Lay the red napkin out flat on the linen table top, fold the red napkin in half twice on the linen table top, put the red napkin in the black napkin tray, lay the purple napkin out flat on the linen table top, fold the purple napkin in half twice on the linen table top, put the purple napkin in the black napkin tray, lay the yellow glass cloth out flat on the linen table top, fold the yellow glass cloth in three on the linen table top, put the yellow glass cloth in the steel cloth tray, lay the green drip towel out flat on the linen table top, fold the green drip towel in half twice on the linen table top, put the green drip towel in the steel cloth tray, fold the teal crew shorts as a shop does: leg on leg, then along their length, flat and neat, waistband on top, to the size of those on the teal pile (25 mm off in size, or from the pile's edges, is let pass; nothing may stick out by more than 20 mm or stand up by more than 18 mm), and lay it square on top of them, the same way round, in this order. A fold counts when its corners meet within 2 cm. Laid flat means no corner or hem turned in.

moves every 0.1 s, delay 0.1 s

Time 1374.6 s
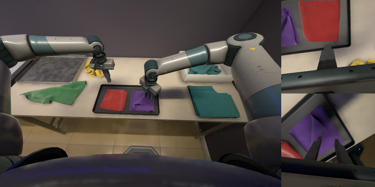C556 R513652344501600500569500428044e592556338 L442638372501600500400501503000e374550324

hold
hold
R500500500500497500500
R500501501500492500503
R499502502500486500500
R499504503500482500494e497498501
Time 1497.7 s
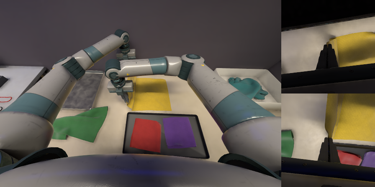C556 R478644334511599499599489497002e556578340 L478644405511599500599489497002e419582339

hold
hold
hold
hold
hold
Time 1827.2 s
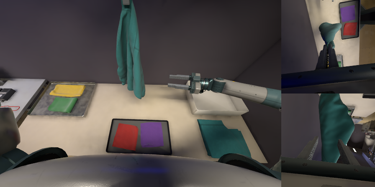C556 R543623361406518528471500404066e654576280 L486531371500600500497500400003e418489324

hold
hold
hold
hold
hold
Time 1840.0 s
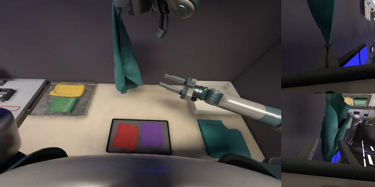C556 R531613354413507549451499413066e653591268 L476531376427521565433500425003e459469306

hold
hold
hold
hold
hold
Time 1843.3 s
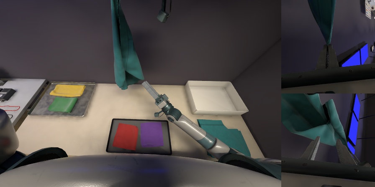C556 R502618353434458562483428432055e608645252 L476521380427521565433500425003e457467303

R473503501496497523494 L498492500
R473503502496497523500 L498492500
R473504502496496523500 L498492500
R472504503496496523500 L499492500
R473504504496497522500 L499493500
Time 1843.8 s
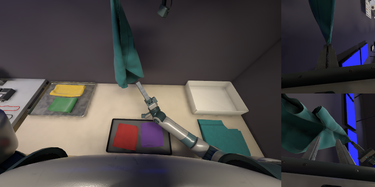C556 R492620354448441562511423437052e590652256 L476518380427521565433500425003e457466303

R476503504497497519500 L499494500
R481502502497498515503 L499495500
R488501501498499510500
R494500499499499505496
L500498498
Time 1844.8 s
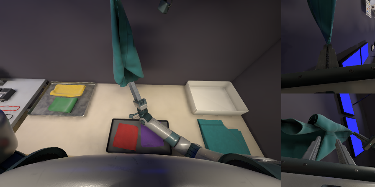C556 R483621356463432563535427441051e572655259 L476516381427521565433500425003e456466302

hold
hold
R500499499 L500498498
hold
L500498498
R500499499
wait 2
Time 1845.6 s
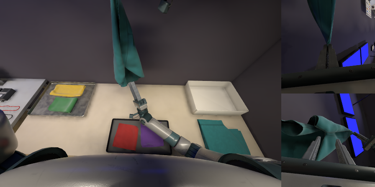C556 R483621356463432563534427441051e572655259 L476516381427521565433500425003e457466302

hold
hold
hold
hold
hold
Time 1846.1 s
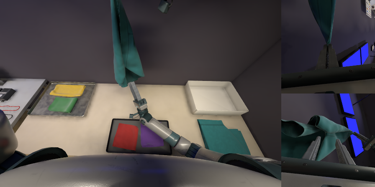C556 R483621356463432563534427441051e572655259 L476516381427521565433500425003e457466302

hold
hold
hold
hold
hold
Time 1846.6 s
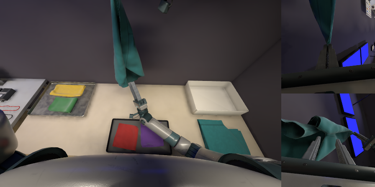C556 R483621356463432563534427441051e572655259 L477516381427521565433500425003e457466302

hold
R496495503501502500503
R492490508501503500495e486499508
R486483514502506501500
R482478519502509501491
R480474523503511501500
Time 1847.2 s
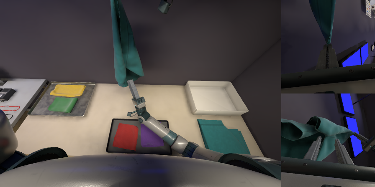C556 R480618359466431564532428439044e568655260 L476516381427521565433500425003e457466302

R481473524503512501500e456497515
R484473523502510501500
R488474521501507501500
R492476519
R494478518500502500503
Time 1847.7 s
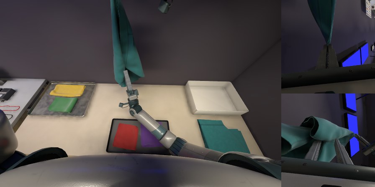C556 R474608369476428565524430432044e552654265 L477516381427521565433500425003e457466302

R494480516500501500497
R494481515500500500496
R495485511
R496489508
R498493504
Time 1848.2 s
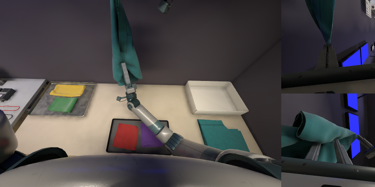C556 R471600376477428566524430432042e547652271 L477516381427521565433500425003e457466302

hold
hold
hold
hold
hold
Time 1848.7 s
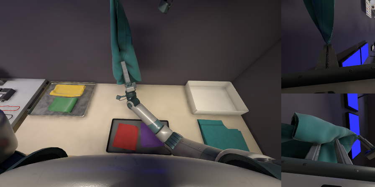C556 R471599377477428566524430432042e546652272 L477516381427521565433500425003e457465302

hold
hold
hold
hold
hold
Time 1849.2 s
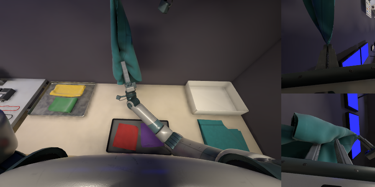C556 R471599377477428566524430432042e546652272 L477516381427521565433500425003e457466302

hold
hold
hold
hold
hold
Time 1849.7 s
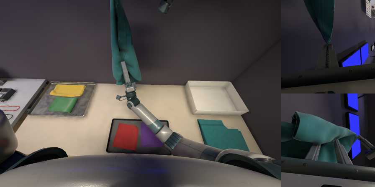C556 R471599377477428566524430432042e546652272 L476516381427521565433500425003e457466302

hold
hold
hold
hold
hold
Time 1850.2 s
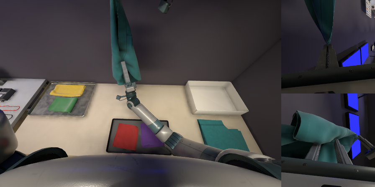C556 R471599377477428566524430432042e546652272 L476516381427521565433500425003e457466302

hold
hold
hold
hold
hold
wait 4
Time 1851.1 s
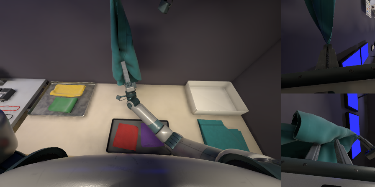C556 R471599377477428566524430432042e546652272 L477516381427521565433500425003e457466302

hold
hold
hold
hold
hold
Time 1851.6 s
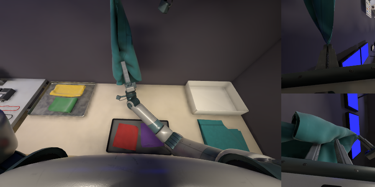C556 R471599377477428566524430432042e546652272 L477516381427521565433500425003e457466302

hold
hold
hold
hold
hold
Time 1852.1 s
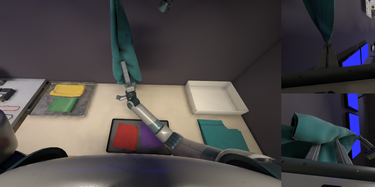C556 R471599377477428566524430432042e546652272 L477516381427521565433500425003e457466302

hold
R500498499500500500504
R500499499
R500500500500500500512
R500502501e502498507
R500502502500500500508
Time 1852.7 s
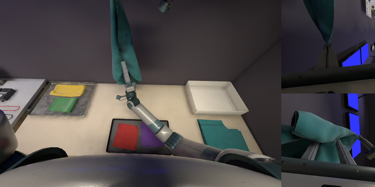C556 R471599377477428566524430432054e546652272 L477516381427521565433500425003e457466302

R501503503
R501503503500500500505
R500502503
R500501502
hold
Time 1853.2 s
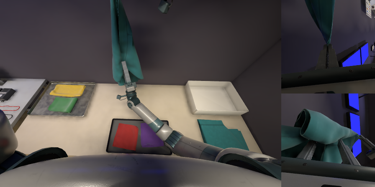C556 R471601378477428566524430432067e547651274 L477516381427521565433500425003e457465302

R500500499
hold
hold
hold
hold
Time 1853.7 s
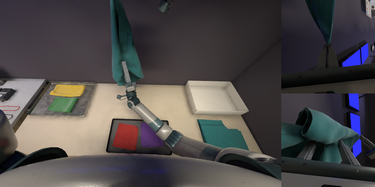C556 R471601379477428566524430432067e547651274 L476516381427521565433500425003e457465302

hold
hold
hold
hold
hold
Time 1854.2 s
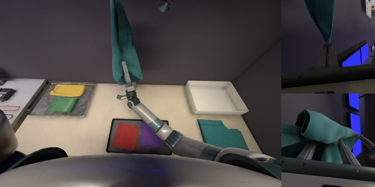C556 R471601379477428566524430432067e547651274 L476516381427521565433500425003e457465302

R500498498500500500488
R501497497500500500476
R502496496
R502496495500500500489
R503495495
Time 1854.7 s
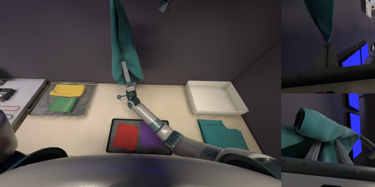C556 R472601378477429566524430433032e547651273 L477516381427521565433500425003e457465302

R503494495501500500490
R503494495501500500490
R502494494500500500490
R502494494500500500490
R502494494500500500494
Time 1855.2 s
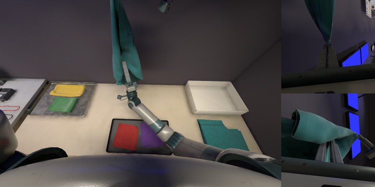C556 R473599377477428566524430432012e548652272 L476516381427521565433500425003e457465302

R503495495500500500494
R503495495
hold
hold
hold
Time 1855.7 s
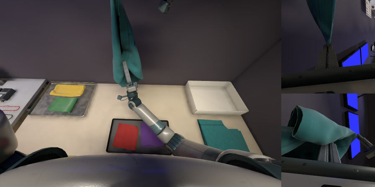C556 R473597375477429566524430433004e549652270 L477516381427521565433500425003e457466302

hold
hold
hold
hold
hold
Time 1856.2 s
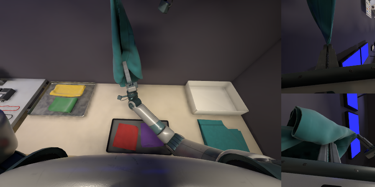C556 R473597375477428566524430433004e549652270 L477516381427521565433500425003e457466302

hold
hold
hold
hold
hold
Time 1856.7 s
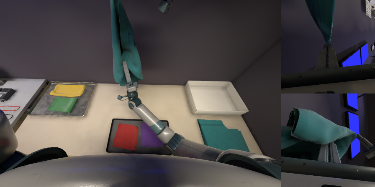C556 R473597375477428566524430433004e549652270 L477516381427521565433500425003e457465302

hold
hold
hold
hold
hold
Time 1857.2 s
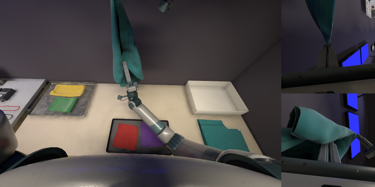C556 R473597375477428566524430433004e549652270 L477516381427521565433500425003e457465302

hold
hold
hold
hold
hold
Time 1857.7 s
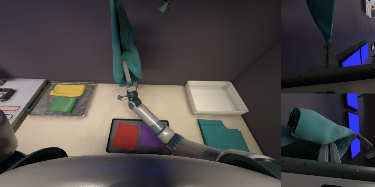C556 R473597375477428566524430433004e549652270 L477516381427521565433500425003e457465302

hold
hold
hold
hold
hold
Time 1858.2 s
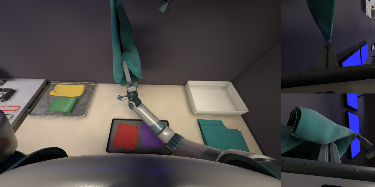C556 R473597375477428566524430433004e549652270 L477516381427521565433500425003e457465302

hold
hold
hold
hold
hold
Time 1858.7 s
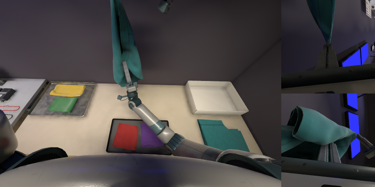C556 R473597375477428566524430433004e549652270 L477516381427521565433500425003e457465302

hold
hold
hold
R503499497499498501500 L500500498500500499500
R506500495497495501500 L499501498499500497500
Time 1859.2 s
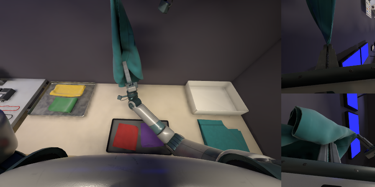C556 R474597375477428566524430433004e549652270 L477516381427521565433500425003e457465302

R511501492494491501500 L498503499499499495500
R515501490492487502500 L497504499498499494500e493501503
R517502489490485502500 L497506499498499493500
R517501489490484502500 L497506498497499492500
R516501489490484502500 L496507498497499492500
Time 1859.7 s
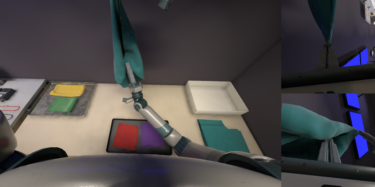C556 R479598373468435569535424445004e558654267 L476518381428528564434504425003e454465303

R516501489490484502500e541498496 L495507499497499492500
R516501490490484502500 L494508499497499492500
R516501490490484502500 L495507499498499492500
R516501491490485502500 L495507498498499492500
R516501492490485502500 L495508498498499492500
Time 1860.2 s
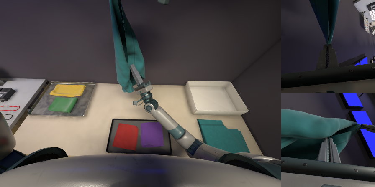C556 R485599369454444569547419466004e574654264 L474522381431539561436508423003e449466304

R516500493490484502500 L494508497497498492500
R516500494490484502500e549482514 L494509498497498492500
R516500495489485502500e548480514 L494509498497498492500
R516501497488486501500 L494509498497498492500
R516500497487487501500 L493508497497497491500
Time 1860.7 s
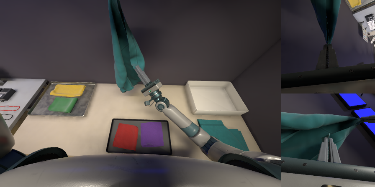C556 R492600367441453565555417490004e592648266 L472526381435549558439512421003e443467306

R516499497486487500500 L492509496497496491500
R516499498486487500500 L492509496497495491500
R516499498486488500500 L491510496497495491500
R516499499485488500500 L492510497497495491500e488505505
R515497499485488500500 L492511497497495491500
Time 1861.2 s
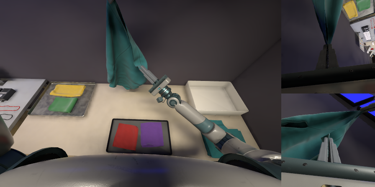C556 R499600367429465562555418517004e608640270 L469530380439560551446516417003e436469308

R515496499485487500500 L491510497497495491500
R514495498486487500500 L491511496497495491500
R515495499486488500500 L490511497497495491500
R515496500485488500500 L490511497497495491500
R515495500485488500500 L490511497497495491500
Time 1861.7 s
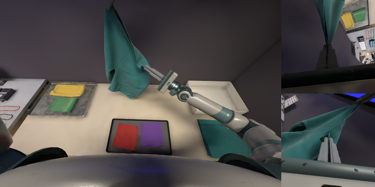C556 R506599367419477554550425543004e627621280 L466535380444570544454518413003e430471310

R516494499485488500500 L489511497497495491500
R516493498485488499500 L489512496497496491500
R515493498485488499500 L489512496497496491500
R514493499485488499500 L490513496497495491500
R514493500485488498500 L490514497496495490500
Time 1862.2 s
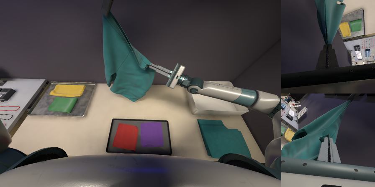C556 R512597367411487544541436565004e642590292 L462540379451578538462520410003e422474312

R514492501485489496500 L490515497495495490500e482510506
R514490502484491494500 L489515497495495489500
R514488502484492492500 L489516497494495489500
R515486503484493491500 L488516497494495489500
R515483504484494490500 L488517498494495489500
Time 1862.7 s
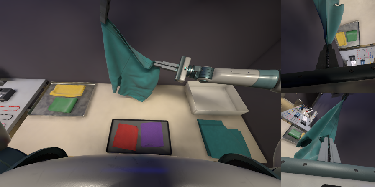C556 R519594368405501532527451583004e645563298 L458547378461587528472518406003e413478313

R515481505484494490500 L487518499494495489500
R514480505484494490500 L488519499494494489500
R513480506484493491500e482437510 L488519500494494489500
R511479507484493491500e480445510 L489518500494495489500e481518506
R510479507484493490500e478452510 L490519499494495489500
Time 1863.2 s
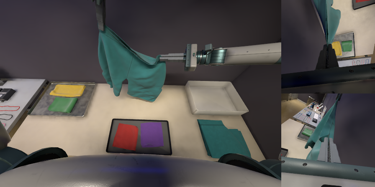C556 R525586371404520521514468594004e642534302 L454555379473595518482513403003e404484316

R508480507485495489500 L491518499494495489500
R506481507486496488500e476458510 L492518499494495489500
R505481508487498486500e475459509 L493518501494495490500
R504482509488499485500e473461509 L493518502495495490500
R504482510489500484500e470462509 L494519503495495490500
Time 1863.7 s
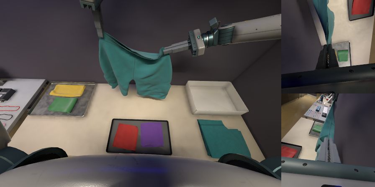C556 R529579374408538509504487599004e634516304 L451564379487599508490507401003e395492317

R504482511489500484500e469465509 L494518504495495490500
R503483509491500486500 L496515504495496491500
R502487507493500489500e476480509 L497511503496497493500
R501492504
R501495501498500497500 L500502499499499498500
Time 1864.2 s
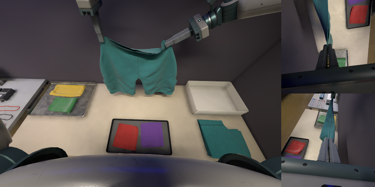C556 R530573378417556503503499600004e624502306 L449571381499600501496501400003e390499319

L501499498
R501498498
hold
hold
hold
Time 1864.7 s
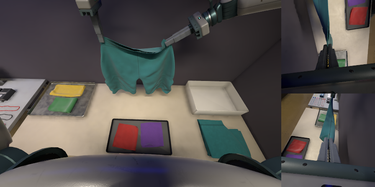C556 R530572379418557502503500600004e622500307 L449571381500600500497500400003e389500319

hold
L499500499
R500498498
hold
hold
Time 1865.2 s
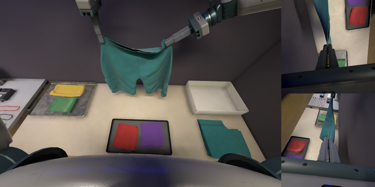C556 R530572379418557502503500600004e622500307 L449571381500600500497500400003e389500319

hold
hold
hold
hold
hold
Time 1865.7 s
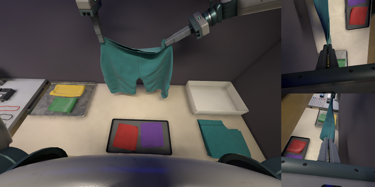C556 R530572379418557502503500600004e622500307 L449571381500600500497500400003e389501319

hold
hold
hold
hold
hold
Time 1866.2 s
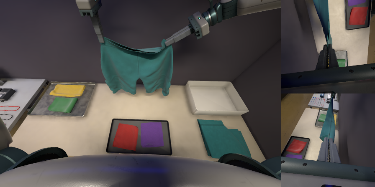C556 R530572379418557502503500600004e622500307 L449571381500600500497500400003e389501319

hold
hold
hold
hold
hold
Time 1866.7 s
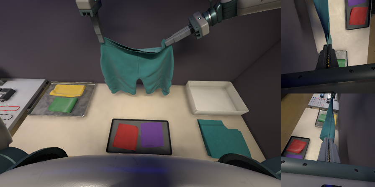C556 R530572379418557502503500600004e622500307 L449571381500600500497500400003e389501319

hold
hold
hold
hold
hold
